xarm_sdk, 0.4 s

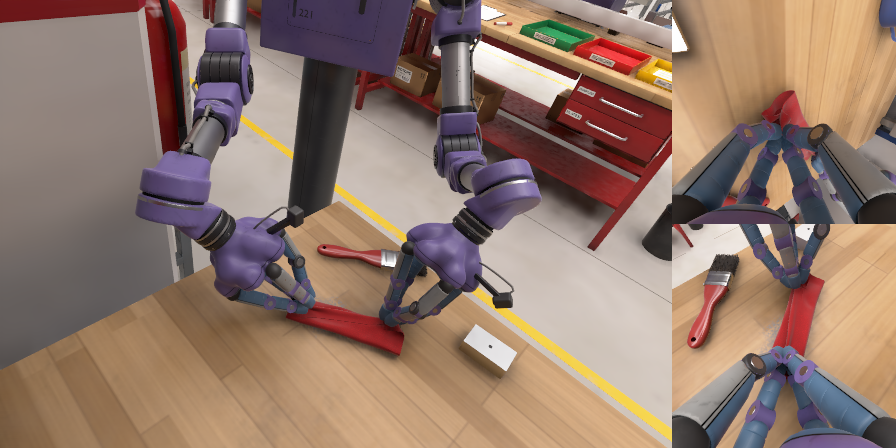R 697 101 939, -15 69 -70, 79 -35 -51, 2, tips 0 -11 183, 9 -1 183, 4 11 184, -7 0 182. L 685 258 942, 36 -41 -84, 93 19 31, 1, tips 0 9 179, 13 -3 180, 2 -11 182, -7 -1 183. Camera 1151 152 1506, -76 -3 -65, -18 97 16
right.set_servo_cartesian([697.2, 101.3, 939.1, -144.3, -29.9, 46.7])
right.set_gripper_position(7)
right.move_thumb(0.0, -10.6, 182.9)
right.move_index(9.0, -1.5, 183.4)
right.move_middle(4.0, 10.6, 183.7)
right.move_ring(-6.8, 0.3, 182.4)
left.set_servo_cartesian([684.9, 258.3, 942.1, 159.7, 26.7, 92.0])
left.set_gripper_position(5)
left.move_thumb(0.0, 9.4, 179.4)
left.move_index(12.7, -3.5, 179.9)
left.move_middle(1.7, -11.3, 181.7)
left.move_ring(-7.0, -1.3, 182.5)

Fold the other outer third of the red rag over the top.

right.set_servo_cartesian([697.2, 100.2, 939.0, -144.4, -29.9, 46.9])
right.set_gripper_position(0)
right.move_thumb(0.0, 24.4, 159.4)
right.move_index(-38.7, 0.2, 148.9)
right.move_middle(0.1, -37.0, 148.4)
right.move_ring(39.2, -0.5, 149.3)
left.set_servo_cartesian([682.3, 259.2, 942.1, 154.3, 25.1, 89.4])
left.set_gripper_position(0)
left.move_thumb(0.0, -17.6, 160.3)
left.move_index(-26.3, -0.4, 149.9)
left.move_middle(-0.3, 30.7, 147.7)
left.move_ring(38.0, -0.3, 149.5)
